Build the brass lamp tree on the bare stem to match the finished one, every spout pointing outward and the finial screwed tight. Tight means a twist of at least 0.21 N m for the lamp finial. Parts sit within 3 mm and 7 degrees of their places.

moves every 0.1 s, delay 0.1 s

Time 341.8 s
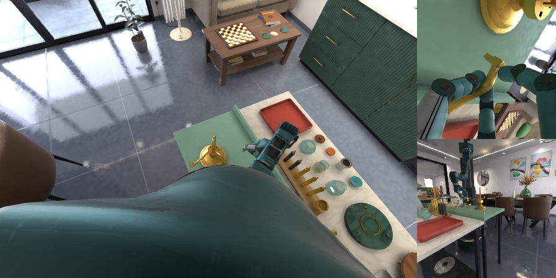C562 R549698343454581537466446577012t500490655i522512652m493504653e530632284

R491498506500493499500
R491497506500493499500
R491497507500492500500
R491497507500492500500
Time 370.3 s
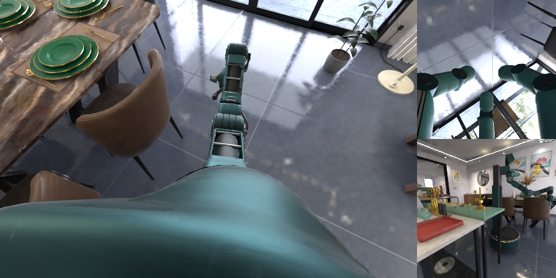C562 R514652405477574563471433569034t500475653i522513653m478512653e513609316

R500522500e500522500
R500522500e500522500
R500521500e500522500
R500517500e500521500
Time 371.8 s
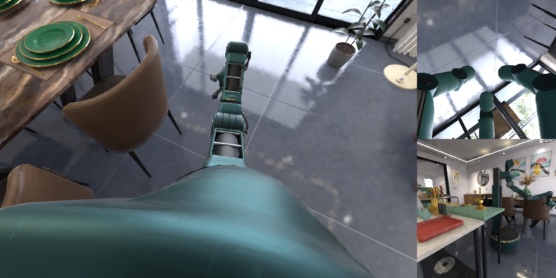C562 R514651404477574563471433569034t500475653i522513653m478512653e513610317

R500507500e500508500
R500511500e500512500
R500514500e500514500
R500517500e500518500
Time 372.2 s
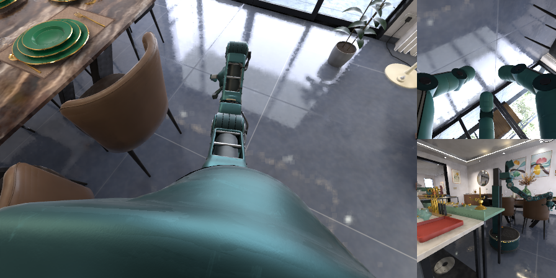C562 R514651404477574563471433569034t500475653i522513653m478512653e513609317

R500520500e500521500
R500523500e500523500
R500526500e500523499
R500528500e500523499
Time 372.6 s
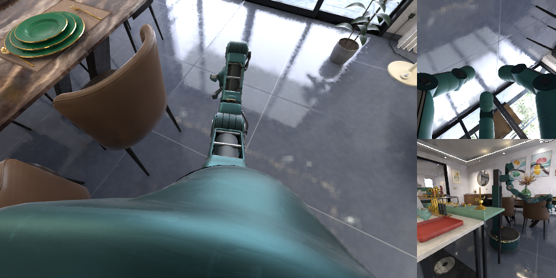C562 R513651404477574563471433569034t500475653i522513653m478512653e513609317

R500526500e500523499
R500523500e500523500
R500522500e500523500
R500522500e500522500
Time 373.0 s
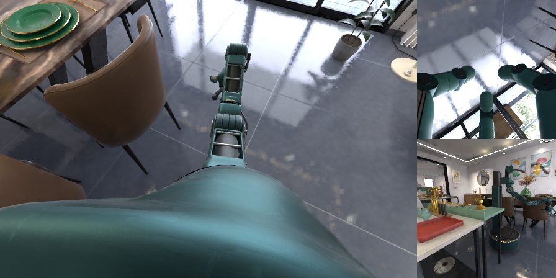C562 R513653404477575562471433569034t500475653i522513653m478512653e513609316

R500521500e500521500
R500521500e500521500
R500521500e500521500
R500520500e500521500
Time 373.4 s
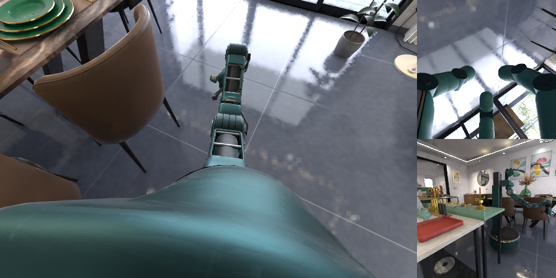C562 R513653404477574563471433569034t500475653i522513653m478512653e513609316

R500521500e500521500
R500521500e500521500
R500521500e500521500
R500521500e500521500
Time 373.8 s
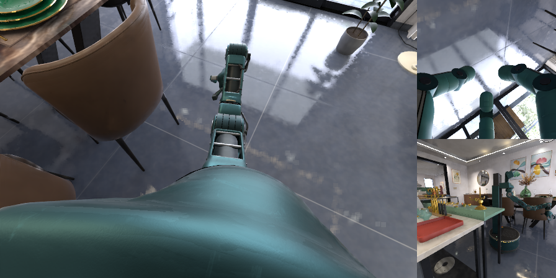C562 R513653404477574563471433569034t500475653i522513653m478512653e513609316

R500521500e500521500
R500521500e500521500
R500521500e500521500
R500520500e500521500
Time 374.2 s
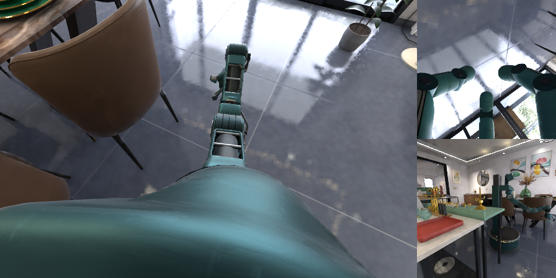C562 R513653404477574563471433569034t500475653i522513653m478512653e513609316

R500520500e500521500
R500520500e500521500
R500521500e500521500
R500522500e500521500
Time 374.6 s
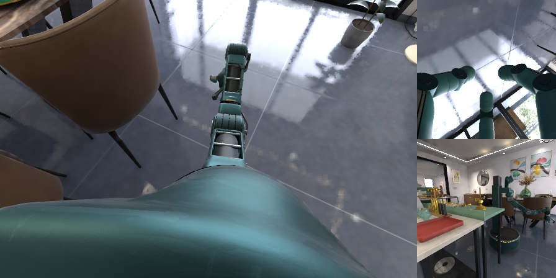C562 R513652404477574563471433569034t500475653i522513653m478512653e513609316

R500522500e500521500
R500521500e500521500
R500520500e500521500
R500521500e500521500
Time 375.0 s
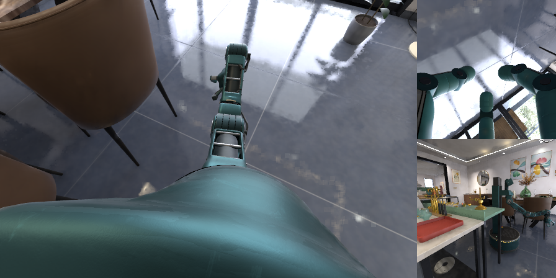C562 R513653404477575563471433569034t500475653i522513653m478512653e513609316

R500520500e500521500
R500521500e500521500
R500521500e500521500
R500521500e500521500
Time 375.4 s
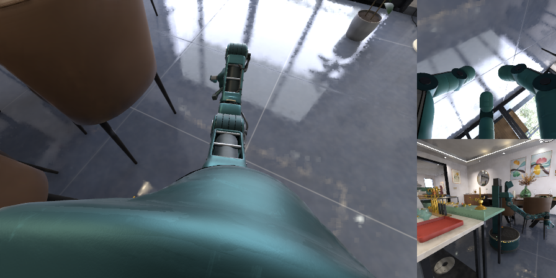C562 R513653405477574563471433569034t500475653i522513653m478512653e513610316

R500520500e500521500
R500521500e500521500
R500521500e500522500
R500522500e500522500
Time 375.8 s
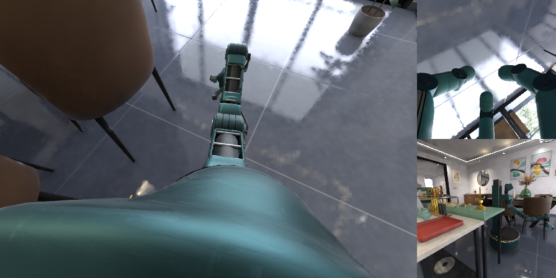C562 R513652405477574563471433569034t500475653i522513653m478512653e513609316

R500522500e500522500
R500522500e500522500
R500521500e500522500
R500519500e500522500
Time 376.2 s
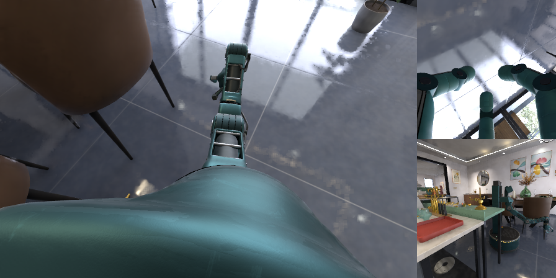C562 R513652404477574563471433569034t500475653i522513653m478512653e513609316

R501516500e500521501
R500512500e500516501
R500509500e500510500
R500505500
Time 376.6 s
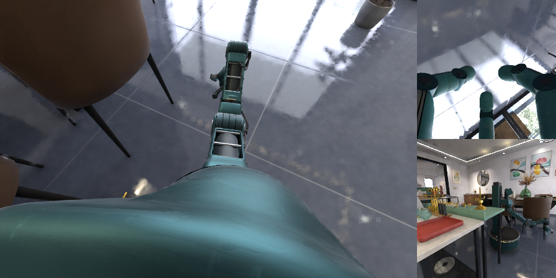C562 R514650404477574563471433569034t500475653i522513653m478512653e513609317

hold
hold
hold
R495504497499501501500
R489508495499503502500
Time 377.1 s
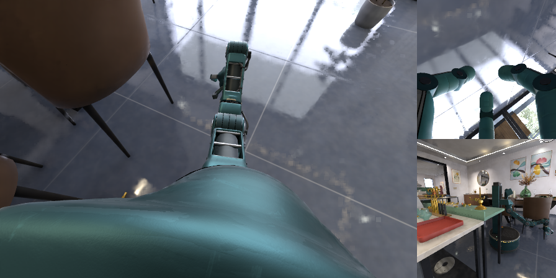C562 R514651404477574563471433569034t500475653i522513653m478512653e513610317

R482512492499504503500
R477515490498505504500
R472518488497506505500
R468521486497507506500
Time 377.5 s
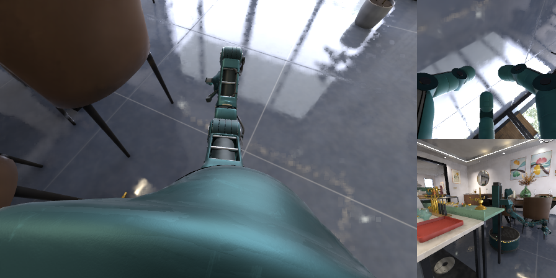C562 R507655402477575562478434571034t500475653i522513653m478512653e510614314

R465522482497508506500
R464522480496508506500
R464521479495508505500
R465521479495508505500
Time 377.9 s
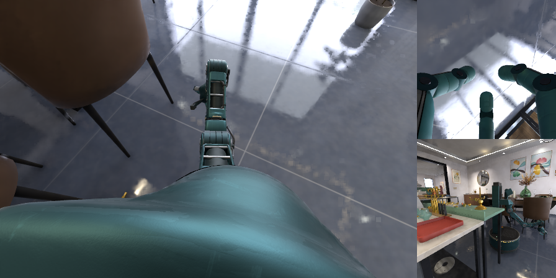C562 R493664395478576561491436576034t500475653i522513653m478512653e504621308

R464520477496508505500
R465518476496507505500
R465517475495507505500
R466517475494506505500
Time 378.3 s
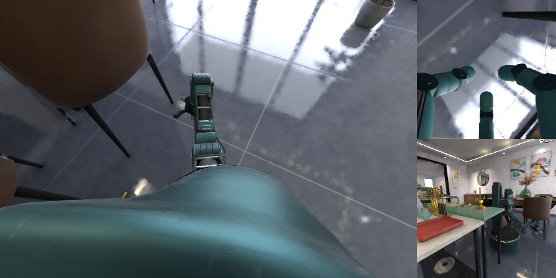C562 R478672385480578559504441581034t500475653i522513653m478512653e498627301

R467516473494506505500
R468515471493506504500
R468514470493505503500
R468512470493504503500
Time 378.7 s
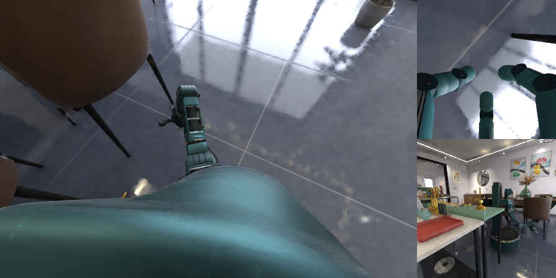C562 R465679374480582554516449584034t500475653i522513653m478512653e493631294

R469511469493504503500
R470511467493504502500
R471511466493503502500
R471510465492503502500
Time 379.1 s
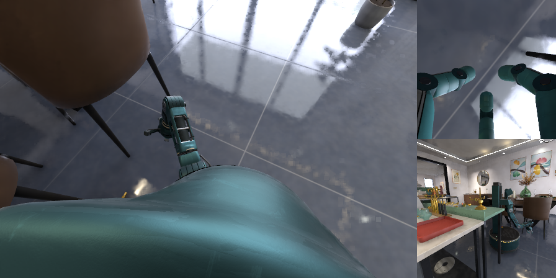C562 R452684361481586547523458588034t500475653i522513653m478512653e489634288

R471509466492502501500
R472508465492501501500
R473507464492501501500
R474506464492500500500
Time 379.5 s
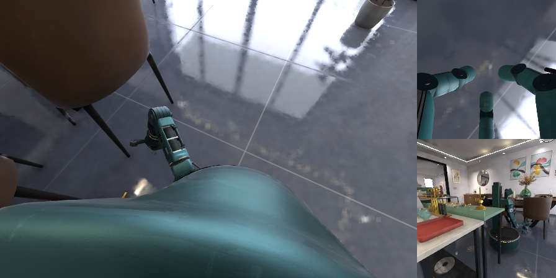C562 R440688346481591537526468591034t500475653i522513653m478512653e486636282

R473507463492499500500
R473507462492499500500
R475506461492498499500
R477505461492497498500
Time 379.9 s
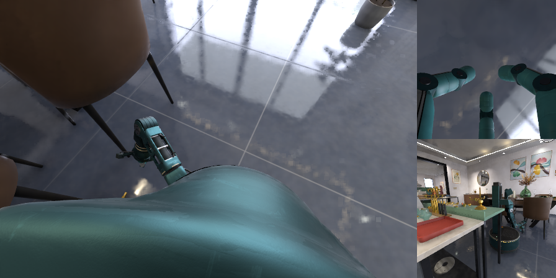C562 R429691330481594527526478594034t500475653i522513653m478512653e482637277

R477506460492496498500
R477507458492496498500
R480508457492495497500
R482508457492494496500
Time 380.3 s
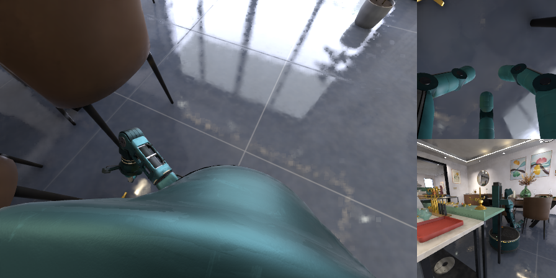C562 R420693313483597516521488597034t500475653i522513653m478512653e479637274

R484509458492492495500
R485512460492491494500
R490515464494490493500
R495518470496490493500
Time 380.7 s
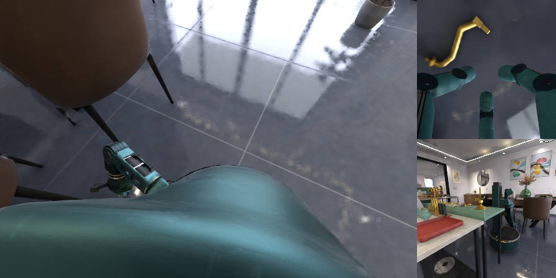C562 R413697295490599504510497599034t500475653i522513653m478512653e473636271

R499520480498492494500
R500522489500494495500
R501519495
R501515498500499499500
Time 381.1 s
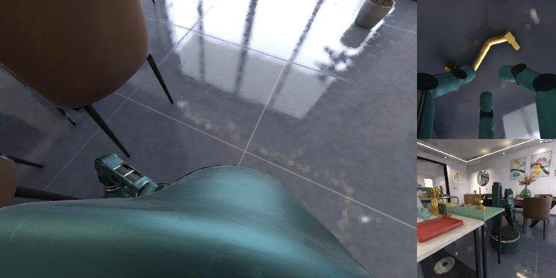C562 R412706286499600500499500600034t500475653i522513653m478512653e467634270

R501508499
hold
hold
hold
R500502500
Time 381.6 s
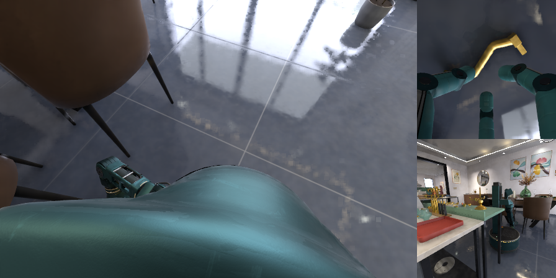C562 R412710286500600500498500600034t500475653i522513653m478512653e466633270

R500505499
R500508499
R501509499500501500500
R501510499
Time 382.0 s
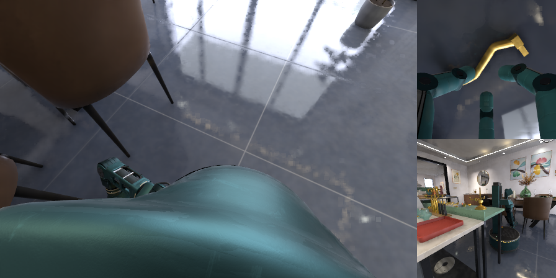C562 R412711285500600500498500600034t500475653i522513653m478512653e466633271

R501510498
R501509499500501500500
R502508499
R501506500
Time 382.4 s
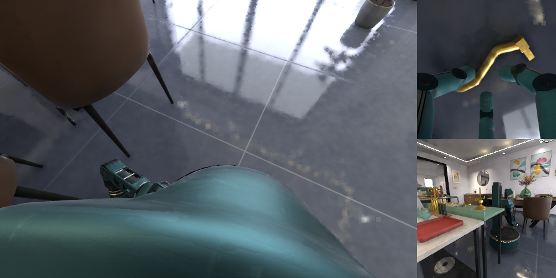C562 R413716285500600500499500600034t500475653i522513653m478512653e465633271

R501504499
R500502500
hold
hold
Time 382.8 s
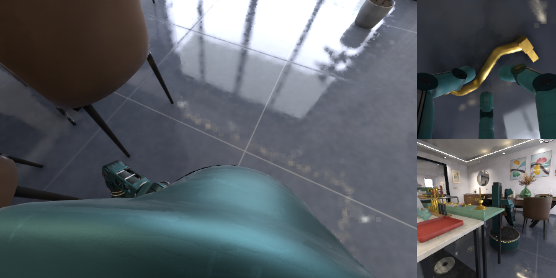C562 R413718284500600500500500600034t500475653i522513653m478512653e464632271

R500500500
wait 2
R500502500
R500504499
R500505499
R501505499
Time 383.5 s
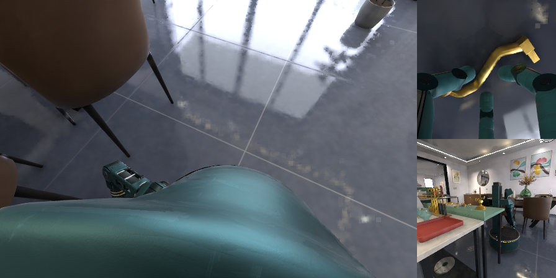C562 R413718284500600500500500600034t500475653i522513653m478512653e464632272

R501505500
R501504499
R500502500
hold
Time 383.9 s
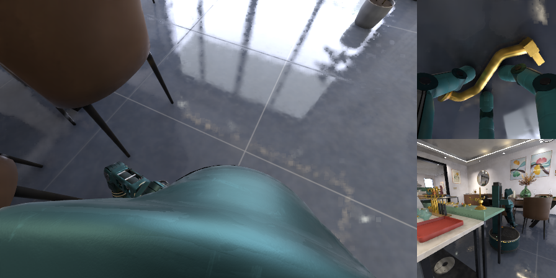C562 R413720284500600500500500600034t500475653i522513653m478512653e463631272

R500501500
hold
Ri499500500
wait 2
Rt500505502i496498500m504498501
Ri496498501
Rt500505502m504498501
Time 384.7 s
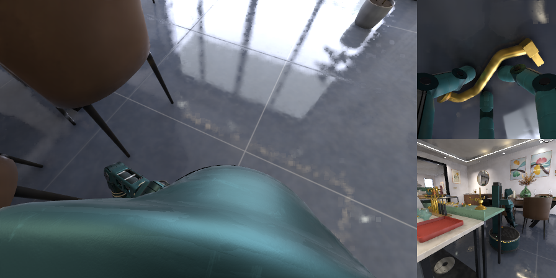C562 R413720284500600500500500600032t500476653i521512653m479512653e463631272

Rt500506501m504498501
R501503501501501500500t500506501m504498501
R501503501t500507500m504498500
Rt500510498i498499500m505497499
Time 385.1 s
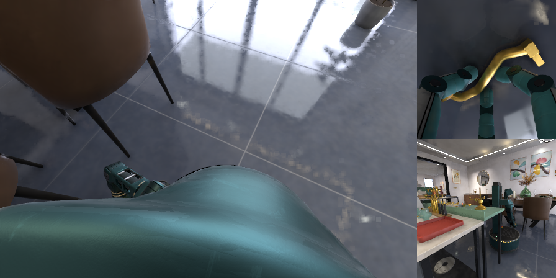C562 R413720284500600499500501600024t500479657i518510654m483510655e463631272

Rt500510497m505497499
Rm505497500
Rm505497500
Rt500509498m506497499
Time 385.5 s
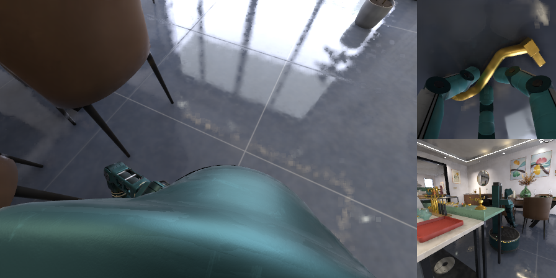C562 R413720283500600498500502600018t500481657i517510654m487507655e463632272

Rm506497498
Rm504497498
Rt500508497
Rm503498498
R500503502m503498498
R500502502
R501501502m502498499
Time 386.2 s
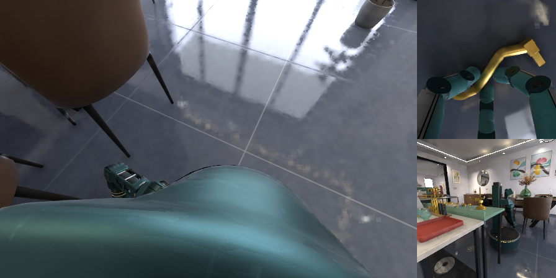C562 R413720283500600498500502600016t500482657i516509654m489506655e463632272

Rm502498499
R500500501t500508498m502497499
R500499501i499499500m503497499
R500498501i498499500m503497498
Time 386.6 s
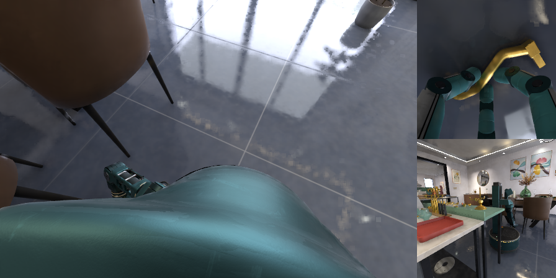C562 R413720284500600499500501600016t500483657i516509654m489506655e464632271

R500497501t500508498i498498500m503496498
R499496501i497498500m503496498
Rm502496498
R500497500
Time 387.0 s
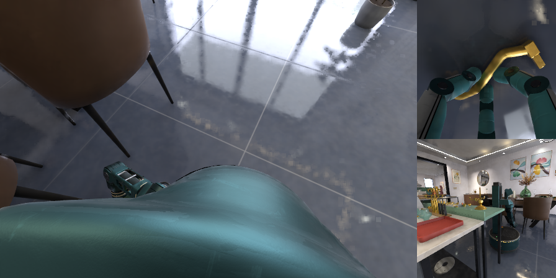C562 R413719284500600500500500600015t500483658i516509655m489507655e465632271

hold
hold
R500499500
hold
hold
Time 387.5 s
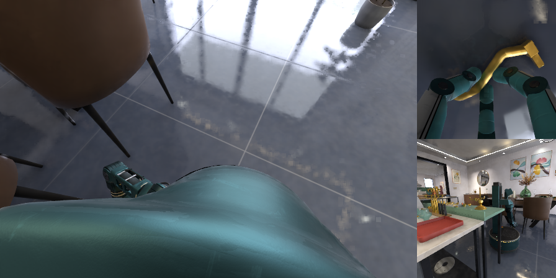C562 R413718284500600500500500600015t500483658i515509655m489507655e465633271

hold
R500498500
R500497500
R499496500
R499495500
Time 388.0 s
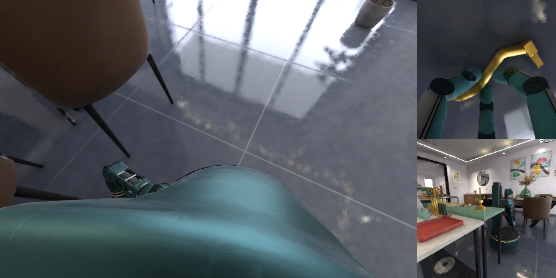C562 R414717284500600500500500600015t500483658i515509655m489507655e466633271

R500495500
R501495500
R500496501
R500497500
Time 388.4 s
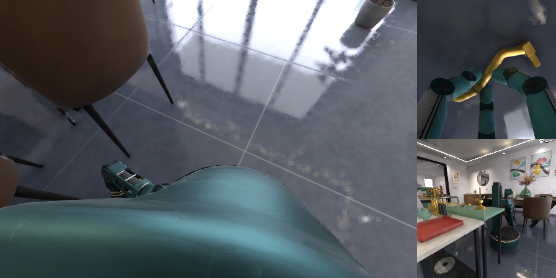C562 R414715284500600500500500600014t500483658i515509655m488507655e466634270

R500498500
hold
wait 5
R499501500
R499502500
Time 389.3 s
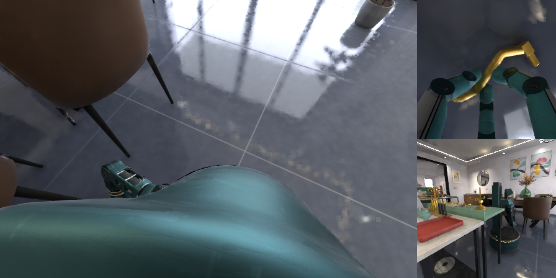C562 R414715284500600500500500600014t500484658i515509655m488507655e467634270

R500503500
R500504500
R500505500
R499505500
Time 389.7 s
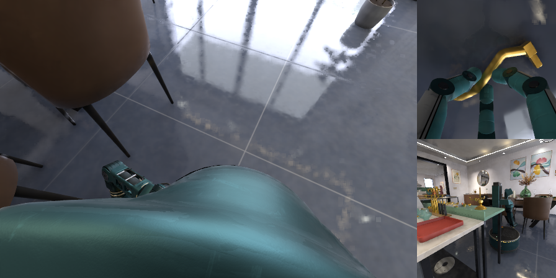C562 R413717284500600500500500600014t500484658i515508655m488507655e466633270

R499505500
R500505500
R501505499t500504499i498499500
R501505500
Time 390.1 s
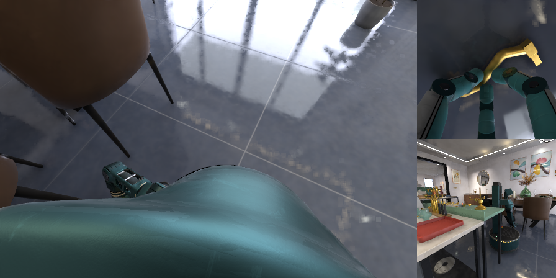C562 R413718284500600500500500600012t500486657i514508655m489506654e464632271

R501505500
Rt500505498i499499500
Ri500499500
Ri501500500
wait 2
Rt500482498i519511492m481511495
Rt500470495i515509483m482511483
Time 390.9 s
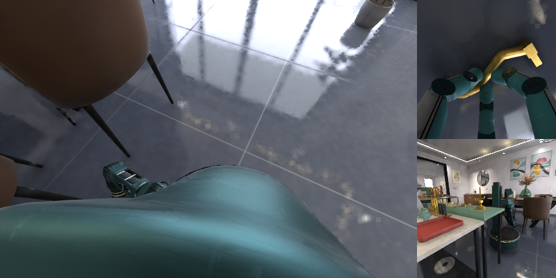C562 R413718284500600500500500600012t500485657i514508654m490506654e464632271

Ri511507484m485509484
R499500500i502501490m494503489
Ri495497497m503498497
Rt500502499i501500500m506497499
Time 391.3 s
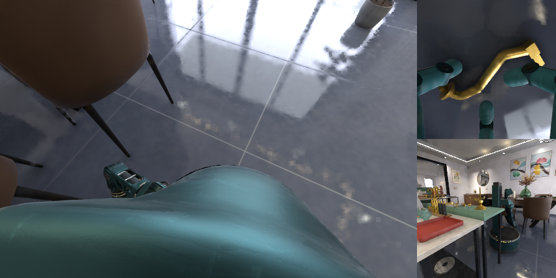C562 R413719284500600500500500600053t500456652i527515637m474515637e464632272

Rt500507498i499499499m508496497
Rt500503496i496498500m503498500
Rt500505491
Rt500510487
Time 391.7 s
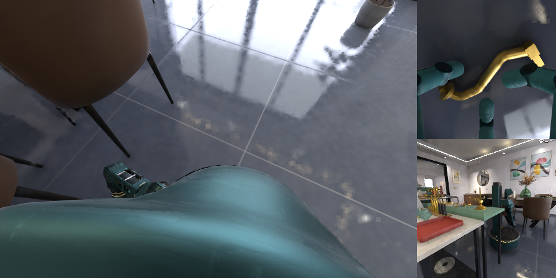C562 R413720284500600500500500600043t500461650i524514636m480511635e464632272

Rt500514490
Rt500511495
Rt500497501i498499499m502499499
Rt500502499i500500499m500500499
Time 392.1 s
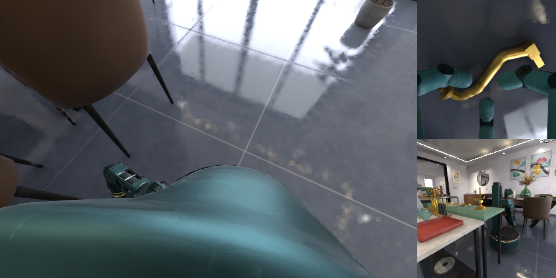C562 R413720284500600500500500600031t500474637i520512637m480512637e464632272

Rm499500500
Ri501500500
hold
Rt500501500
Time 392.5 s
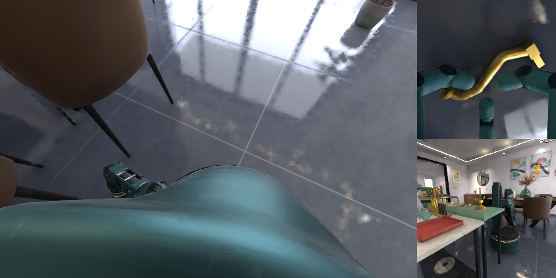C562 R413720284500600500500500600030t500476636i520512636m480512636e464632272

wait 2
R500501501
R500502501500501500500
R500503501500502500500
R500504501
R499504501500501500500
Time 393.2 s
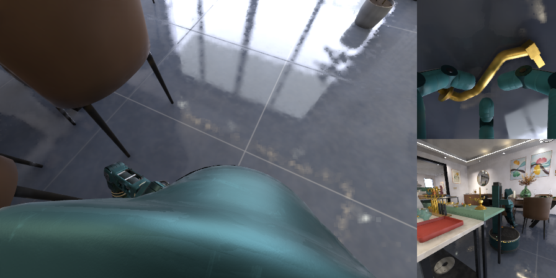C562 R413720284500600500502500600030t500477637i520512636m480512637e463632272

R500505501500501500500
R500505500
R500505500
R500504500
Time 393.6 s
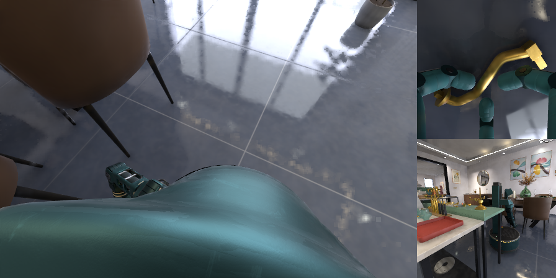C562 R413722285500600500503500600030t500477637i520512636m480512637e462630273

R500504501
R501503500
R500502500
R500501500
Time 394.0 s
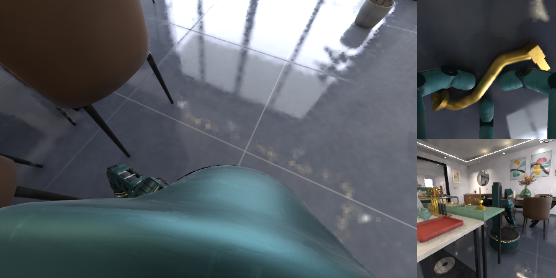C562 R413724285500600500503500600030t500477637i520512636m480512637e460629274

hold
hold
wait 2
R500501500
hold
